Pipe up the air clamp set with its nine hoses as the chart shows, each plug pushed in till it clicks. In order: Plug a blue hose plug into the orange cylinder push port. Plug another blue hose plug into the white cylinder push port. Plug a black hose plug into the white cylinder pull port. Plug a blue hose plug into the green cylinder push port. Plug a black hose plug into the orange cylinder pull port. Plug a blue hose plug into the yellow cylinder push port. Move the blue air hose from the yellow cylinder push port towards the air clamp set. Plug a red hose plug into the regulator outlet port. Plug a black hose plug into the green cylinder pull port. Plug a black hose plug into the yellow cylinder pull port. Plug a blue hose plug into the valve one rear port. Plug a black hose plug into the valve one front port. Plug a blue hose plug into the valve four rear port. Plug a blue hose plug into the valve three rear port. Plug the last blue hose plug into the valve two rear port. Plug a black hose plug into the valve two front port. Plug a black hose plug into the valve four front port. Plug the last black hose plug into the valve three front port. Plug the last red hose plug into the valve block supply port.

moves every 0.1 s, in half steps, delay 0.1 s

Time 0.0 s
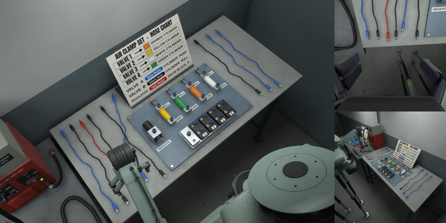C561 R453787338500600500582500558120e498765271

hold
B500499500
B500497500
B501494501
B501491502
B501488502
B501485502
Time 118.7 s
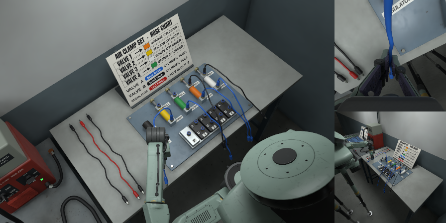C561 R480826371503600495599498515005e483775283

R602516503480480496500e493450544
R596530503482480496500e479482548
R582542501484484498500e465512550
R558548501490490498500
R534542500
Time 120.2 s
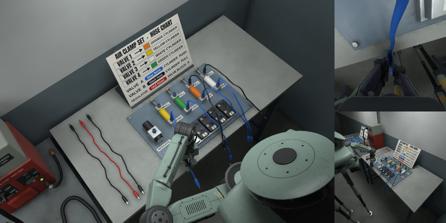C561 R507837370507598479595500532005e476769297

hold
hold
hold
hold
hold
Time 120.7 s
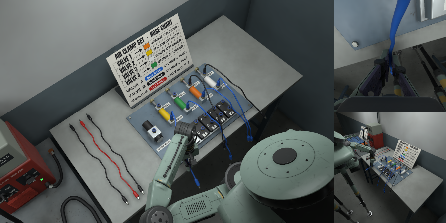C561 R507837370507598479595500532005e476769297

R500500500500500500520
hold
hold
hold
hold
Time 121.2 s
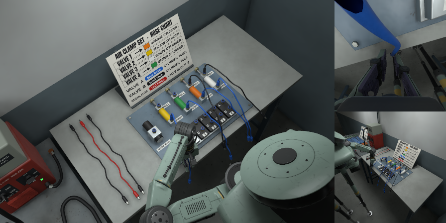C561 R507837370507598479595500532021e476769297

hold
R500492502
R498470506
R490446514
R476428520
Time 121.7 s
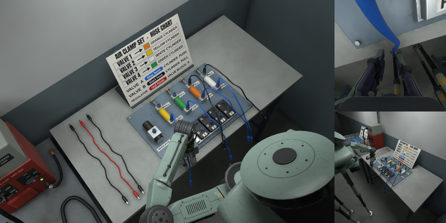C561 R507833371507598479595500532025e477768298

R460420528500500502500e506470514
R442424533504498504500e508472514
R428428537506496508500e506476514
R418436537510496512500e504482512
R414446537512496516500e502486510
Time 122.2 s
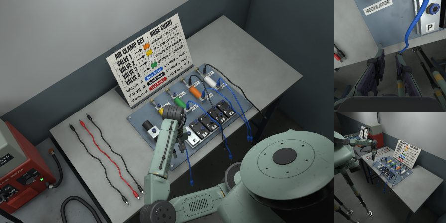C561 R495815379504598482594502534025e478761301

R408448537514496518500e502488510
R408452537512496518500e500490514
R404454537514494518500e498490516
R404458539514494518500e496492518
R404464537514496516500e494496518
